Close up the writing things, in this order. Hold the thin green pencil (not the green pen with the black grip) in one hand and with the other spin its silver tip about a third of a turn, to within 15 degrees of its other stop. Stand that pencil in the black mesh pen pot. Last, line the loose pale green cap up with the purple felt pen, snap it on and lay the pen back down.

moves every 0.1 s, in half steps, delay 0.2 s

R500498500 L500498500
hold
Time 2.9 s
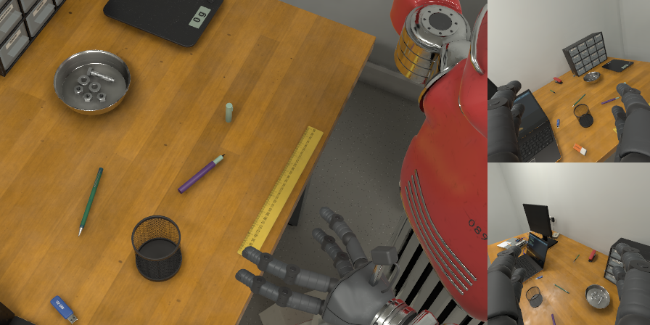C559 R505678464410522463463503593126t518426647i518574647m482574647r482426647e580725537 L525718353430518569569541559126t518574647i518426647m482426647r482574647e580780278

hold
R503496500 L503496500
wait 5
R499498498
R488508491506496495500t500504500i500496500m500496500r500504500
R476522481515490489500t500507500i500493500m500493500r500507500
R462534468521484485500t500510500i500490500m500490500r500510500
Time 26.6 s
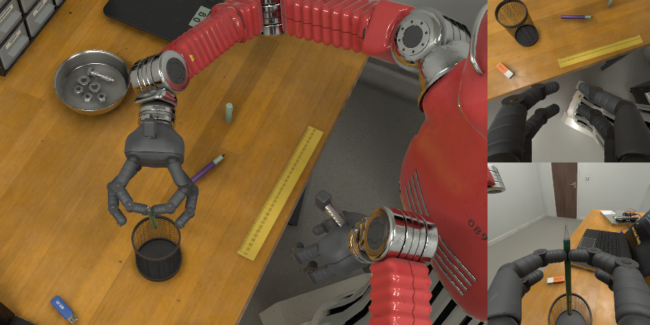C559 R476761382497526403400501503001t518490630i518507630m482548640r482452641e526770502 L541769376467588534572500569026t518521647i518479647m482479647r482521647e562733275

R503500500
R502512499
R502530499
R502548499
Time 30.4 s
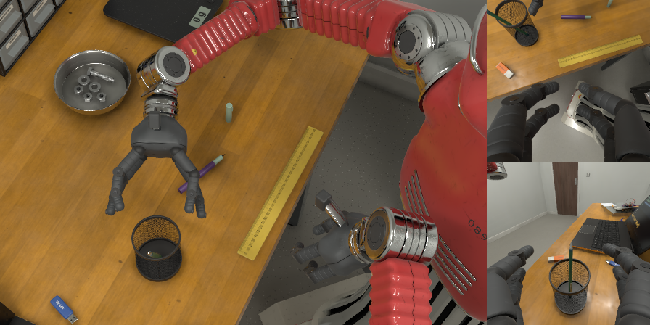C559 R477774396498527404400501502097t518443647i518556646m482574647r482426647e535772509 L541769376467588534572500569026t518521647i518479647m482479647r482521647e562733275

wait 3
Rm500499500r500501500
Rm500498500r500502500
Rm500497500r500503500
hold
Rm500498500r500502500
Rm500498500r500502500
Rm500497500r500503500
Rm500497500
Rm500497500r500503499
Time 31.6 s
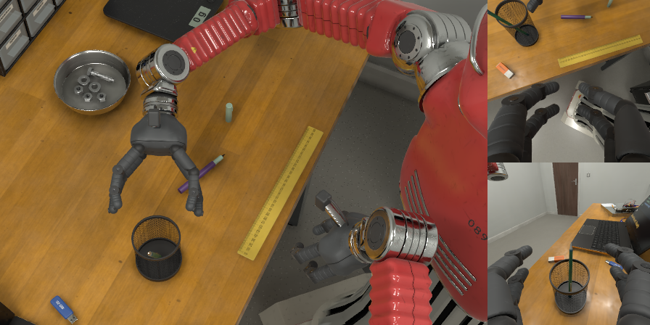C559 R477774396498526404400502502100t518442647i518558647m482568647r482432647e535772509 L541769376467588534572500569026t518521647i518479647m482479647r482521647e562733275

Rm500497500
Rr500503500
Rm500498500r500502500
Rm500498500r500503500
Rm500497500r500503500
Rm500497500r500503500
Rm500497500r500503500
Rm500497500r500503500
R506494508503502500500i500497500m500498500
R515486531510504500500t500504500i500494500m500496500r500505500
R527478560520506497500t500507500i500491500m500493500r500508500
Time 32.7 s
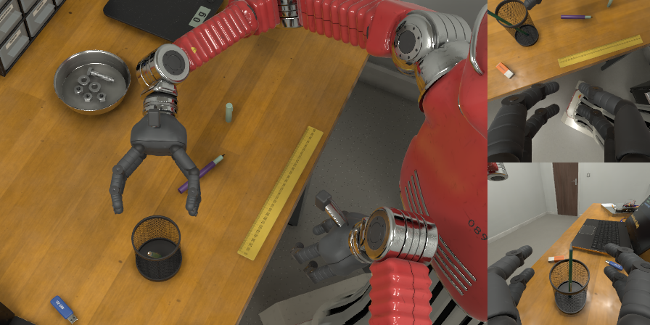C559 R477774396498526404400501502100t518442647i518558647m482560647r482440647e535772509 L541769376467588534572500569026t518521647i518479647m482479647r482521647e562733275

R536470583529506496500t500510500i500489500m500490500r500510500
R541472594532508496500t500508500i500489497m500489500r500511500
R540480588530508497500t500506500i500488492m500488497r500511497
R536488580529506496500t500504500i500489488m500488493r500512492
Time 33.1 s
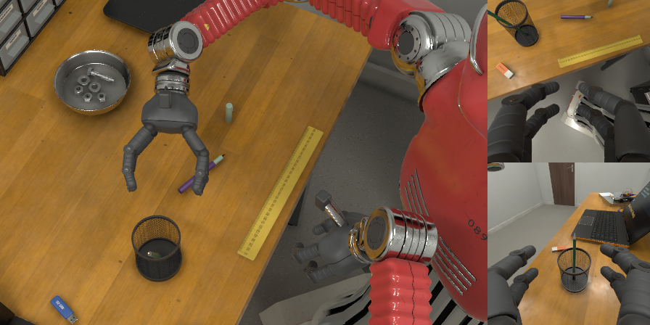C559 R482771407495539408400503506085t518449647i518550647m482554647r482447647e541759520 L541769376467588534572500569026t518521647i518479647m482479647r482521647e562733275

R537496577529504496500t500505497i500489487m500489489r500512488e549334523
R538504589534506495500t500507494i500490491m500490487r500511487e564336513
R542512598535508497500t500508491i500490495m500490490r500510491e570364501
R545526598536508496500t500509488i500490498m500490494r500510495
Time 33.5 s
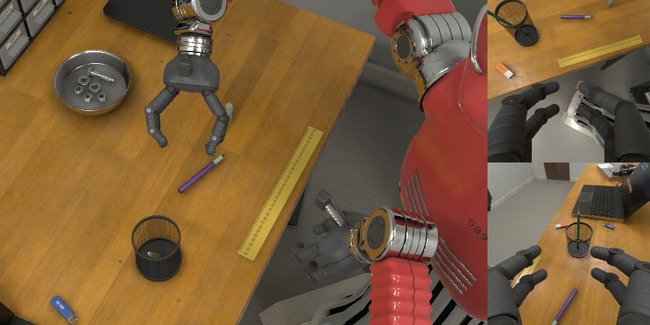C559 R489769424492558419401503512062t518456646i518534635m482538640r482462640e551725530 L541769376467588534572500569026t518521647i518479647m482479647r482521647e562733275

R543538595536508496500t500509490i500494500m500490498r500510499
R538546589534508495500t500509494i500495500m500495500r500505500
R537552587531508495500t500507497i500498500m500495500r500504500
R537558584531506495500t500506499m500497500r500502500
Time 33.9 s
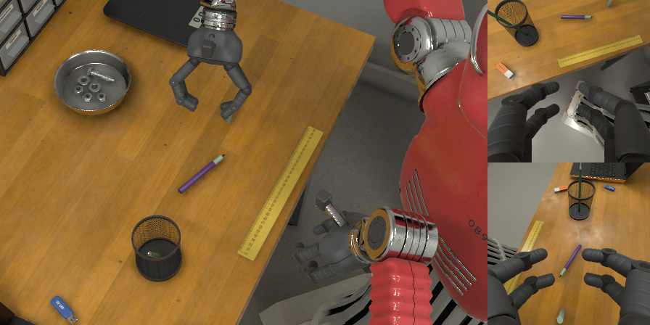C559 R498775445489576436402502519040t518467633i518523631m482526631r482475631e565701529 L541769376467588534572500569026t518521647i518479647m482479647r482521647e562733275

R534554574529506496500t500505500
R525542558523504498500t500503500m500499500e501458477
R516526538516504498500t500504499i500496498m500496498r500504498e494470482
R507510517t500501500i500499500m500499500r500501500
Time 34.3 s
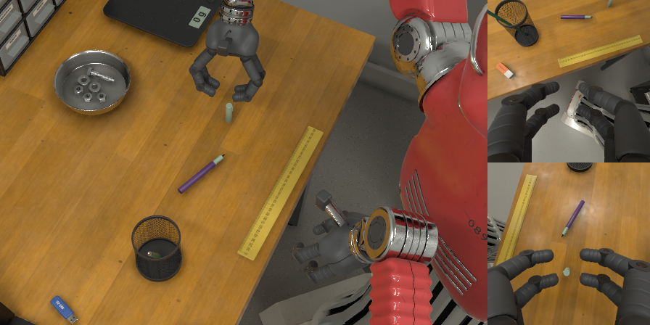C559 R505787462489588454403501524030t518475631i518521631m482522631r482478631e570690525 L541769376467588534572500569026t518521647i518479647m482479647r482521647e562733275

R504500505t500501500i500498500m500498500r500502500
Rt500501501i500502501m500501501r500499501
Rt500501500r500499500
R500502497
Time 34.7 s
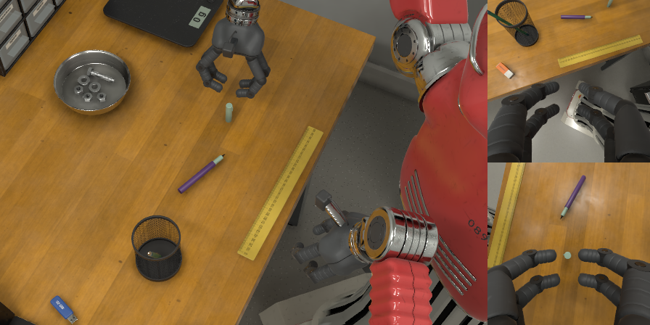C559 R507791467489591461404500526025t518478631i518520630m482520630r482480630e570687523 L541769376467588534572500569026t518521647i518479647m482479647r482521647e562733276

R501512492m500501500
R501526487
R498536484
R496542481500498500500
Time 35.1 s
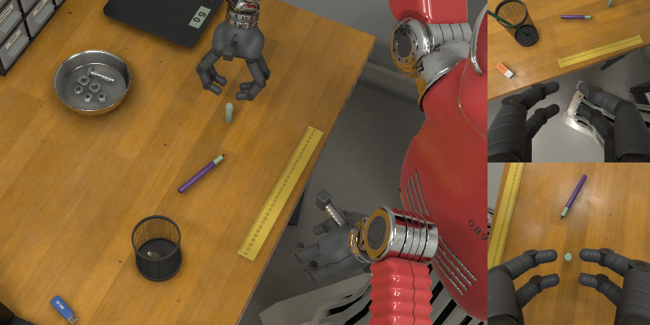C559 R507793466489591461403500526026t518479631i518521631m482520631r482479630e568687523 L541769376467588534572500569026t518521647i518479647m482479647r482521647e562733276

R496542481
R497538482
R498532484
R499524488e468508491
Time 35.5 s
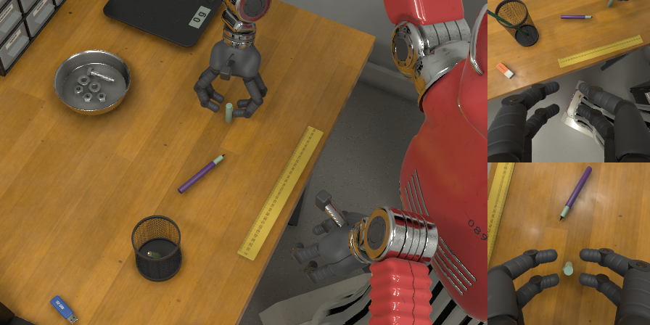C559 R506803462490591461403500525026t518479631i518521631m482521631r482479630e560691523 L541769376467588534572500569026t518521647i518479647m482479647r482521647e562733275

R498514491e477504492
R499506496
hold
R501498502
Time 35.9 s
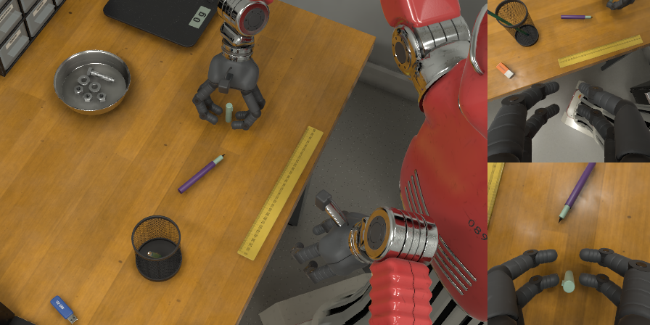C559 R506808460490591461403500525026t518479631i518521631m482521631r482479630e553694522 L541769376467588534572500569026t518521647i518479647m482479647r482521647e562733276

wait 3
Rt500502500i500498500m500498500r500502500
Rt500505500i500495500m500495500r500505500
Rt500505500
Rt500504500i500495500m500495500r500505500
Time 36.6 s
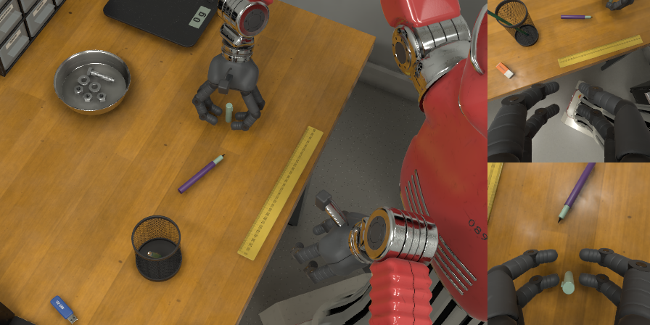C559 R506808460490591461403500525024t518480631i518520631m482520631r482480630e553694522 L541769376467588534572500569026t518521647i518479647m482479647r482521647e562733275

Rt500503500i500495500m500495500r500505500
Ri500495500m500495500r500505500
Rt500503500i500495500m500495500r500505500
Rt500503500i500495500m500495500r500505500
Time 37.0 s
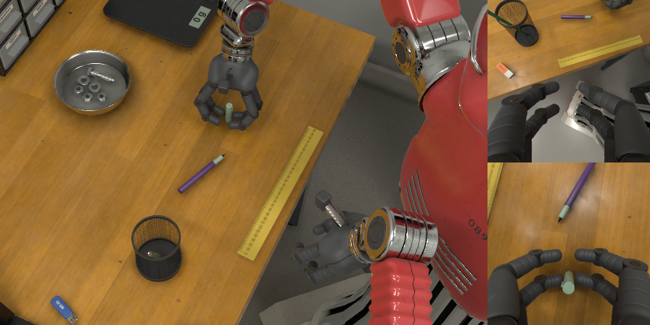C559 R506808460490591461403500525013t518485631i518514631m482514631r482486630e553694522 L541769376467588534572500569026t518521647i518479647m482479647r482521647e562733275

Rt500504500i500495500m500500499r500499500
Rt500504500i500495500m500501499r500499499
Rt500504500i500495500
Rt500504500i500496500
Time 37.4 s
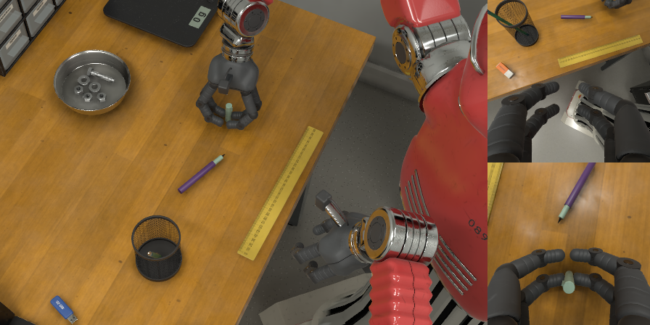C559 R506808460489591461403500525004t518489631i518509631m482513631r482487631e553694522 L541769376467588534572500569026t518521647i518479647m482479647r482521647e562733275

Rt500504500
Rt500502500i500499500
R502494499t500501498i500495497m500496498r500504498
R502482499t500504495i500490493m500491495r500509495
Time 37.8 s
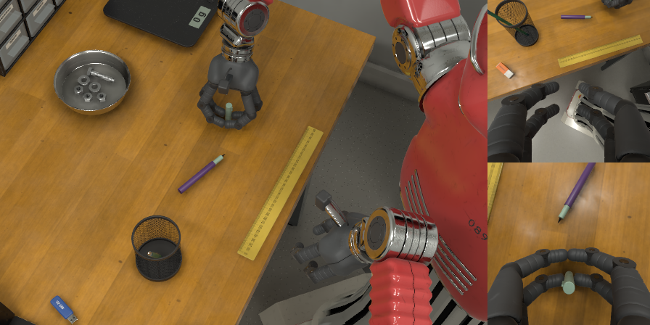C559 R506808460490591461403500525000t518493631i518506631m482514631r482486630e553694522 L541769376467588534572500569026t518521647i518479647m482479647r482521647e562733275

R502464499t500508493i500486490m500486492r500514492
R501448492500502500500i500487491
R501442477t500508495
R499458441500506500500e481472474
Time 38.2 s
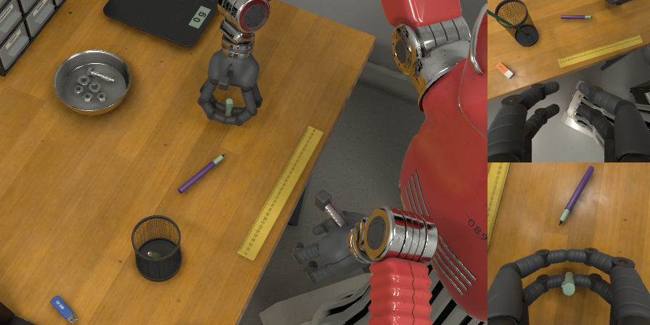C559 R506804460489591461403500526000t518493630i518504630m482512629r482488629e555693522 L541769376467588534572500569026t518521647i518479647m482479647r482521647e562733275

R498480410500508500500e445488466
R499496394499510498500e428508466
R497498395500512500500e425518466
R499498394498512501500
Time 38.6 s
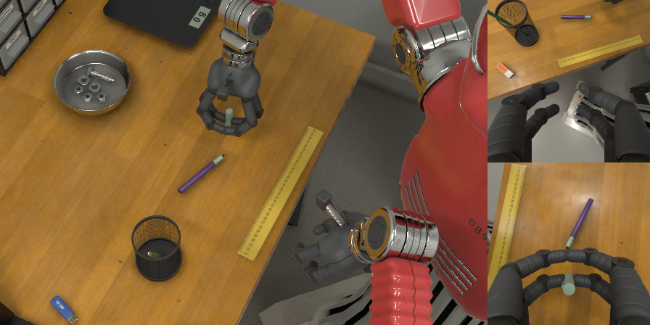C559 R505797446488592462405500530000t518493629i518504629m482511629r482488629e552687517 L541769376467588534572500569026t518521647i518479647m482479647r482521647e562733276

R498498392498510501500
R499498387498510501500
R499498387498512501500
R498498382497512500500
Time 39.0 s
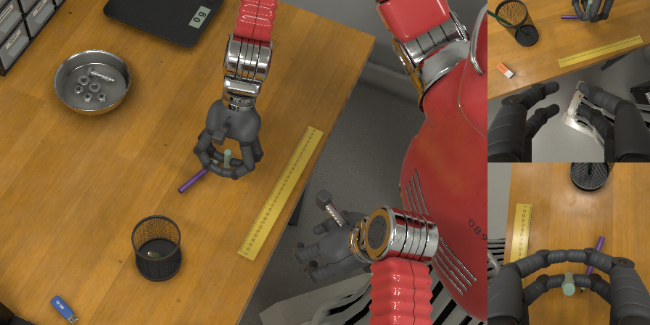C559 R504798424485592464407500537000t518493629i518504629m482511629r482488629e534689506 L541769376467588534572500569026t518521647i518479647m482479647r482521647e562733276

R499500384497512500500e425536418
R500510406497510502500e436558443
R499522438e451560464
R497530472e470544480
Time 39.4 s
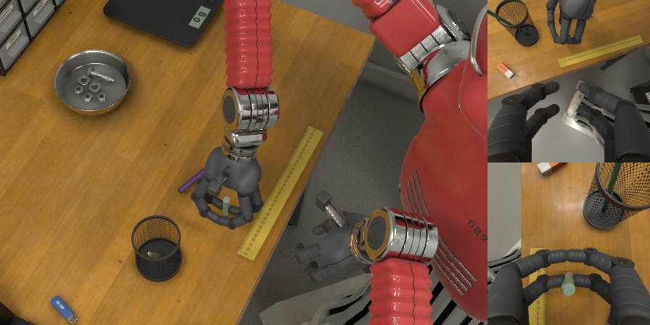C559 R504798400482592465411500545000t518493629i518504629m482511629r482488629e518692487 L541769376467588534572500569026t518521647i518479647m482479647r482521647e562733276

R500534490497502500500
R499530498
R500522500
R501512502
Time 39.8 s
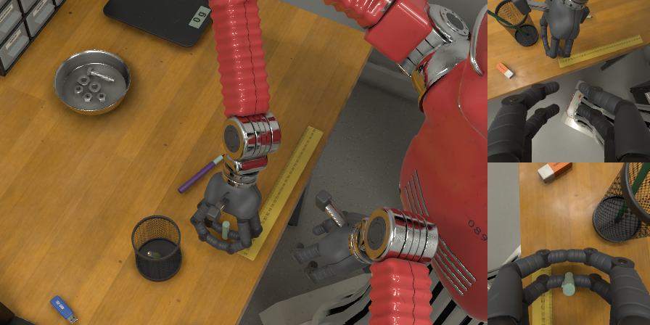C559 R504806394481591464412500547000t518493629i518504629m482511629r482488629e510701481 L541769376467588534572500569026t518521647i518479647m482479647r482521647e562733276

hold
hold
hold
Rt500507495
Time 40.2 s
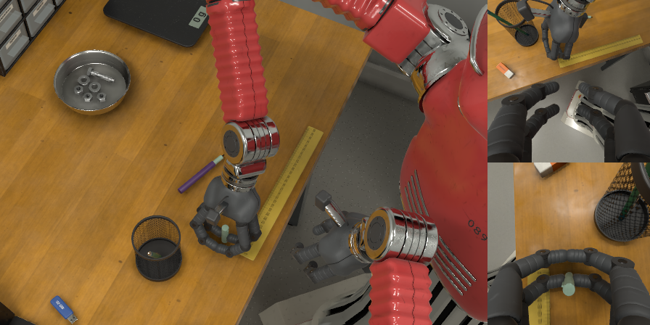C559 R503808394481591464412500547000t518493629i518504629m482511629r482488629e509705481 L541769376467588534572500569026t518521647i518479647m482479647r482521647e562733275

Rt500502497i500495495m500493496r500507496
Rt500493501i500508500m500502500r500498500
Rt500488503i500515501m500508501r500493501
Rt500489503i500515502m500509501r500492501
Rt500493500m500507501r500493501
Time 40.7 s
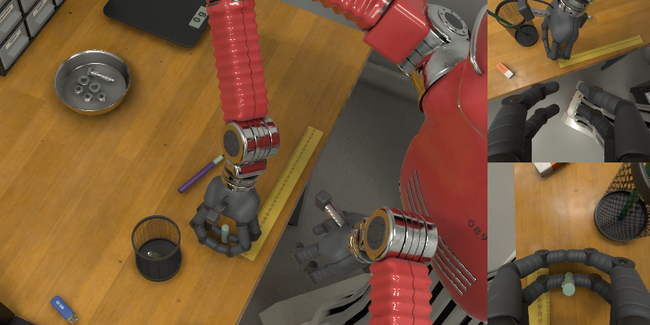C559 R503808394481591464412500547000t518491629i518504629m482512629r482488629e509705481 L541769376467588534572500569026t518521647i518479647m482479647r482521647e562733275

Rm500503501r500497501
hold
hold
Rm500499500
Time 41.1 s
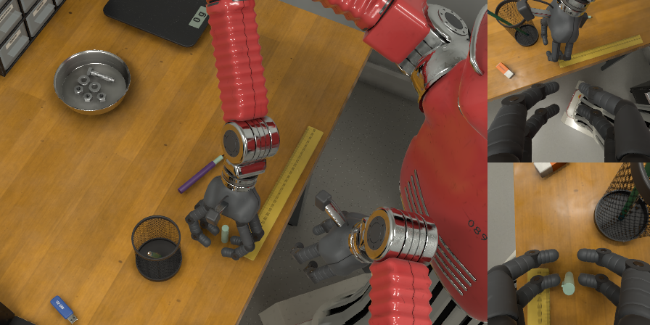C559 R503808394481591464412500547022t518481630i518519631m482520631r482480631e509705481 L541769376467588534572500569026t518521647i518479647m482479647r482521647e562733275

R501492502
R505480506
R509466513
R511450519
R511442525 L500498503
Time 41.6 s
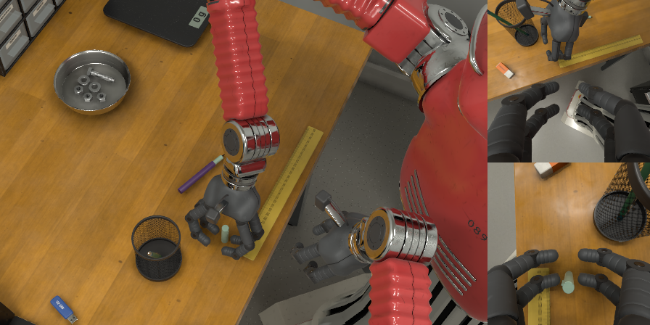C559 R504807395481591464412500547023t518480630i518519631m482519631r482480631e509703482 L541770376467588534572500569026t518521647i518479647m482479647r482521647e562733275

R508442531 L485508511500502500500
R505450541504502499500 L470518520500504500500
R493466555512510493500 L453528530500504500500e479516525
R483484565521516485500 L443534534500506500500
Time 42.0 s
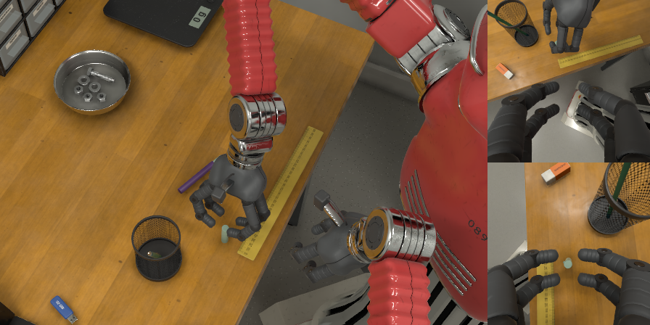C559 R506796400481591464412500547023t518480630i518519631m482519631r482480631e516696489 L540770377467588534573500569026t518521647i518479647m482479647r482521647e561734276

R473500572526520481500 L440536537498506501500
R465512578527522480500 L438538538500506500500
R463518582529522481500e499508506 L438538538500506500500
R466522579527522483500 L440536537501506502500
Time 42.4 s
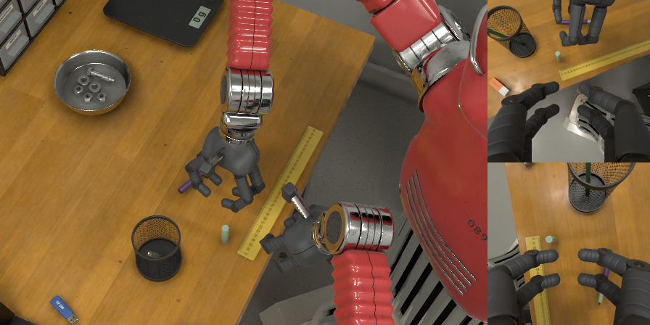C559 R503793413486596477417501555023t518480630i518519631m482519631r482480631e523691495 L529778384469588535575500566026t518521647i518479647m482479647r482521647e556738283

R472532570524520485500 L440536539500506503500
R477538554519514489500 L443534537500506500500
R487540529 L453528530500504500500
R497534510503502498500 L467520519501502502500
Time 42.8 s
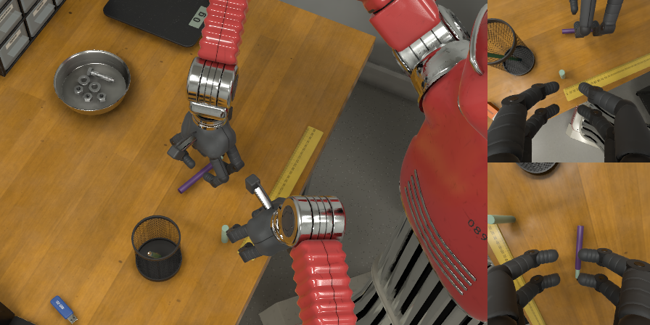C559 R496799429497600496426501568023t518480630i518519631m482519631r482480631e522693496 L516786392471588536578500562026t518521647i518479647m482479647r482521647e552743291

R503518500 L483508510
hold
hold
hold
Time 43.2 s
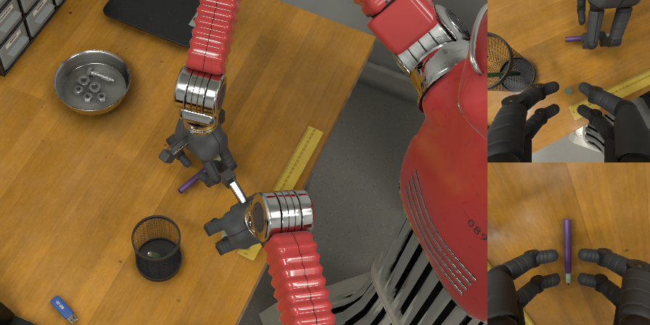C559 R495806433501600500429500570023t518480630i518519631m482519631r482480631e519696493 L508791396472588537579500561026t518521647i518479647m482479647r482521647e549746296

R502498499 L503496500
R502504499
R502508499500502500500
R501508502
R501508502
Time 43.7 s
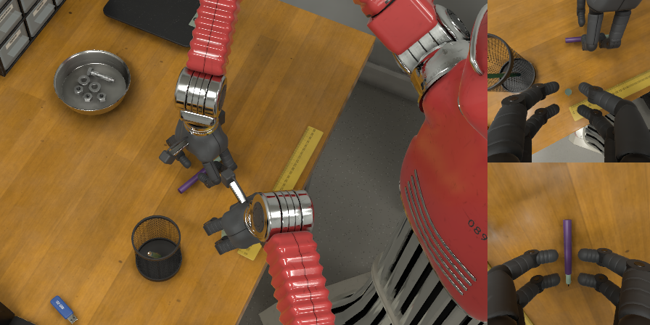C559 R495807433500600500428500570023t518480630i518519631m482519631r482480631e518696493 L508791396471588537579500561026t518521647i518479647m482479647r482521647e549746296

R503508500498500501500
R503508500
R503508500
R502508499
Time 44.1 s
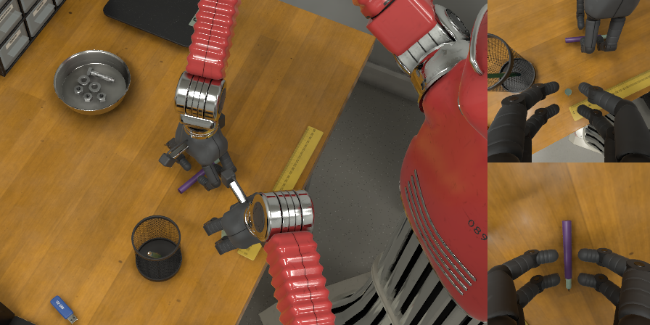C559 R495809433500600500429500571023t518480630i518519631m482519631r482480631e517697492 L508791396471588537579500561026t518521647i518479647m482479647r482521647e549746296

R502508499
R501508502
R501508502
R501508502500502500500
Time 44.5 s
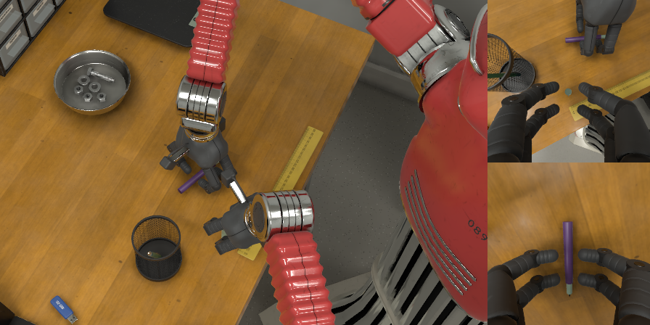C559 R495812433500600500429500570023t518480630i518519631m482519631r482480631e516698491 L508791396471588537579500561026t518521647i518479647m482479647r482521647e549746296

R502508499
R503508500
R501496502
Rt500500501 L500498500
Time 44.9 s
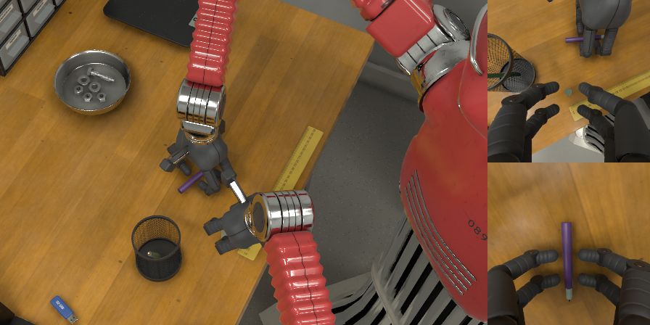C559 R495814433500600500430500571023t518480630i518519630m482519630r482481630e516699491 L508791396471588537579500561026t518521647i518479647m482479647r482521647e549746296

hold
hold
hold
hold
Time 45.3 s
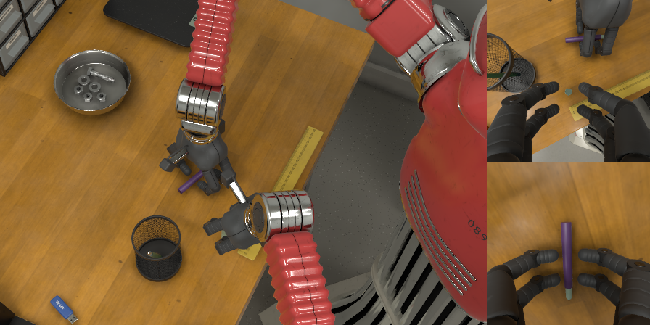C559 R495813433500600500430500571023t518480631i518520630m482519631r482481631e516699491 L508791396471588537579500561026t518521647i518479647m482479647r482521647e549746296

Rt500504500i500497500m500497500r500503500
R502498499t500505500i500495500m500495500r500505500
hold
Rt500503500i500495500m500495500r500505500
R501498502t500503500i500495500m500495500r500505500
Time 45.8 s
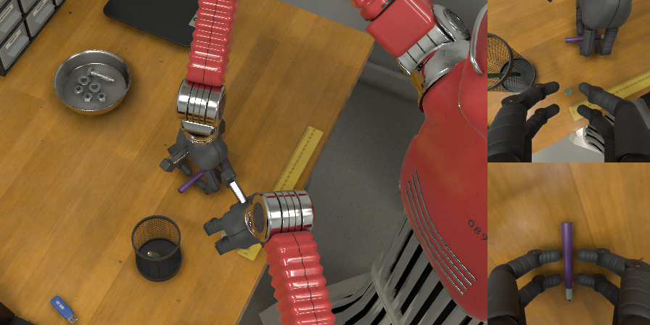C559 R495813433500600500430500571016t518484631i518517630m482516630r482484631e516699491 L508791396471588537579500561026t518521647i518479647m482479647r482521647e549746296

Ri500495500m500495500r500505500
Rt500503500i500495500m500498500r500502500
R503500500t500500499i500498499m500498499r500502499
Rt500503497i500494496m500493496r500507496
Rt500506495i500489493m500489493r500512493
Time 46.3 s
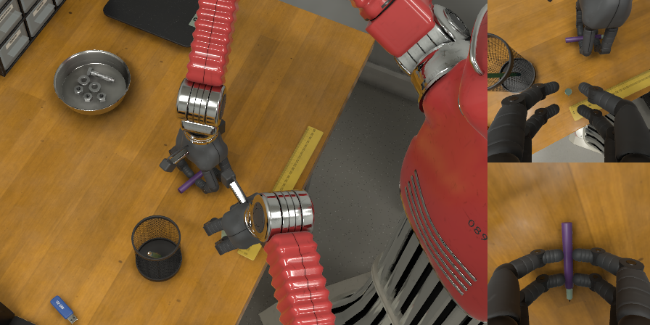C559 R495813433500600500430500571009t518487631i518512631m482512631r482487631e516699491 L508791396471588537579500561026t518521647i518479647m482479647r482521647e549746296

R501498502t500507496m500488493r500512493
Rm500489494
hold
hold
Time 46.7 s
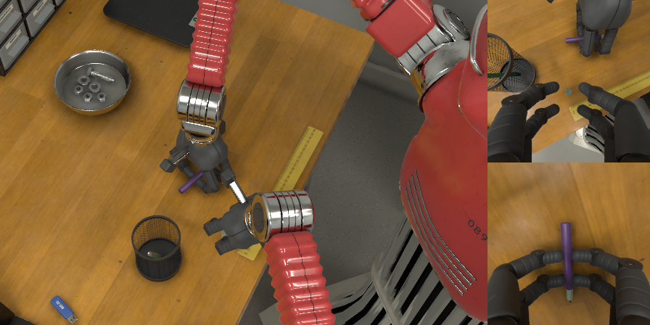C559 R495814433500600500430500571006t518488629i518510629m482511629r482489629e515699491 L508791396471588537579500561026t518521647i518479647m482479647r482521647e549746296

L496518508
L489538515
L485548521
L485544521
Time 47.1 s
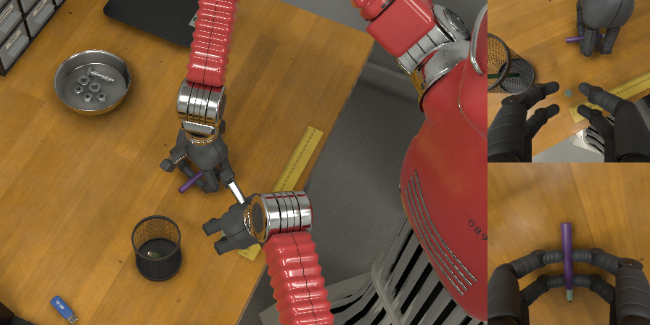C559 R495814433500600500430500571006t518488629i518510629m482511629r482489629e516699491 L508794397472588537579500561026t518521646i518479647m482479647r482521647e549747297

L489536518
L492526513
hold
L500502503
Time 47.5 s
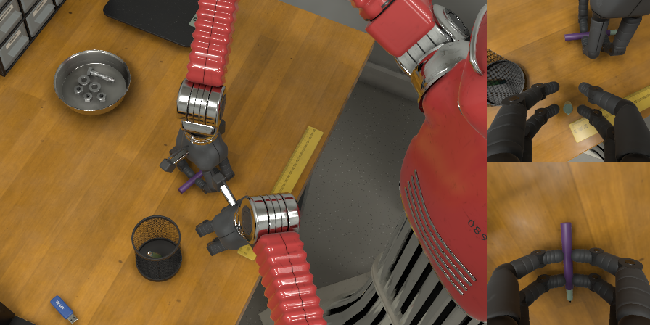C559 R495814433500600500430500571006t518488629i518510629m482511629r482489629e516699491 L505803401472588537579500561026t518521646i518479647m482479647r482521647e548752301

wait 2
Rt500507496i500488493m500487493r500513493 Lt500498500i500502500m500502500r500498500
Rt500512492i500481487m500480487r500520487 Lt500495500i500505500m500505500r500495500
Rt500513492i500480486m500479486r500521486
Lt500495500i500505500m500505500r500495500
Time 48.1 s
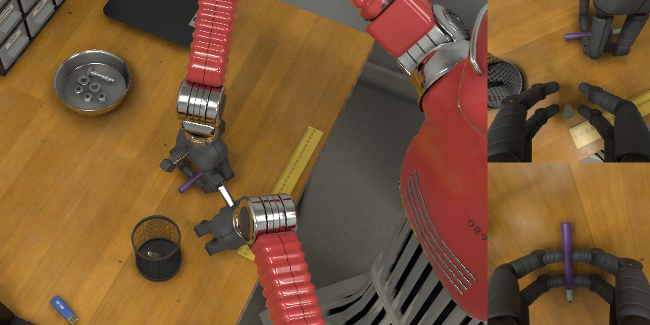C559 R495814433500600500430500571006t518488629i518510629m482511629r482489629e516699491 L504805402471588537579500561025t518520646i518479647m482479647r482521647e548753302

Lt500495500i500505500m500505500r500495500
Lt500495500i500505500m500505500r500495500
Lt500495500i500505500m500505500r500495500
Lt500495500i500505500m500505500r500495500
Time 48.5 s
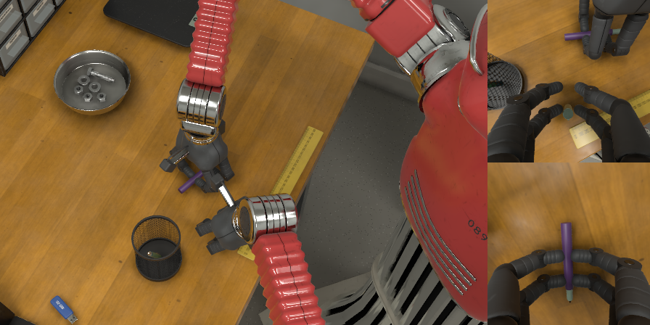C559 R495814433500600500430500571005t518489629i518510629m482510629r482489629e516699491 L504805402471588537579500561013t518514646i518485647m482485647r482515647e548753302

Lt500495500i500505500m500501500r500499500
Lt500495500i500505500m500500499r500500499
R502494499 L502496499t500496500i500506500
R502480499 L502488499t500495497i500509495m500513495r500487495
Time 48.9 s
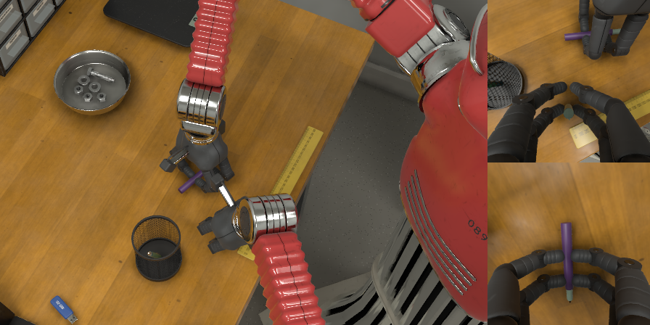C559 R495814433500600500430500571005t518489629i518510629m482510629r482489629e516699491 L504805402471588537579500561001t518508647i518490647m482487648r482513648e548753302

R502466499 L501480502t500487492i500521487m500525488r500475488
R503462498499510496500 L501472502t500478486i500532478m500536479r500464479
R504466495499520488500 L501468502t500477485i500533476m500538476r500462476
R503474490497528482500 L500466500i500533477
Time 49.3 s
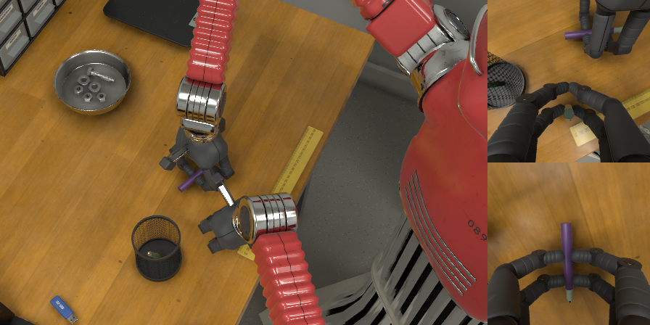C559 R495811433500600500430500571005t518489629i518510629m482510629r482489629e517698492 L504803401471588537579500561000t518505646i518494646m482489646r482511646e548752302

R503480488497532480500 L501466502
R505484489496534478500 L503466500
R505484489496534478500 L503466500
R506486491496532478500 L503464500503496500500
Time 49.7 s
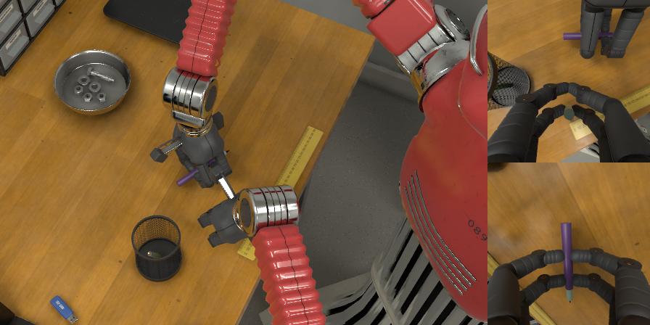C559 R496806431511599497444508582005t518489629i518510629m482510629r482489629e517698492 L504797402471588537579500561000t518504645i518495645m482490646r482511646e547749302

R505486489496534478500 L502458503506492501500
R505486489497534480500 L504454502507488502500
R505486489496534481500 L504452502507486502500
R506486491495532479500 L504452502508484501500
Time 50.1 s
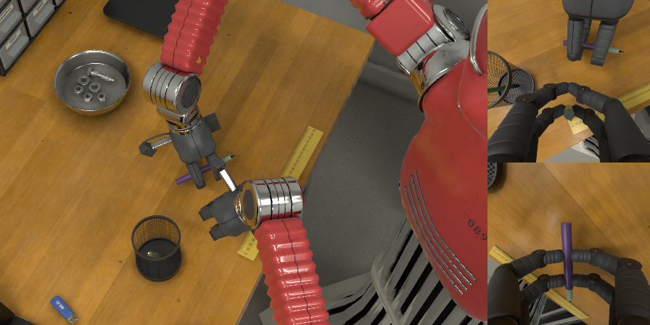C559 R497803429525596490468518593005t518489629i518510629m482510629r482489629e517700493 L504790402470587538578499563000t518504645i518495645m482490646r482511646e547746302

R506484491496534478500 L504450502510484503500
R505486489497534480500 L505454504510484503500
R505486489496534478500 L504452502510484503500
R506486491496534478500 L505452504508484501500
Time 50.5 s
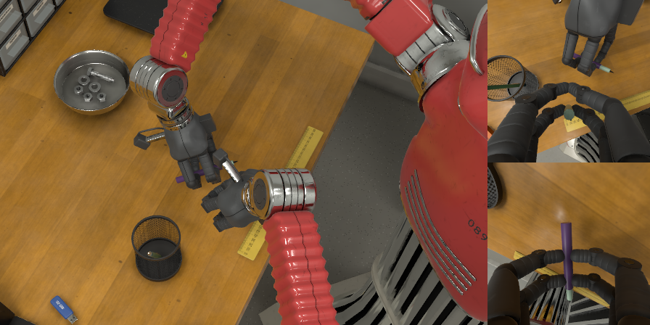C559 R498801426535591480494523597005t518489629i518510629m482510629r482489629e517703495 L505781402465585540571496571000t518504645i518495645m482490646r482511646e547743301

R506486491496534478500 L505450504507484502500
R507486490496534481500 L505452504507484502500
R507486490495534479500 L505452504510484503500
R506486491496532478500 L504452505510484503500
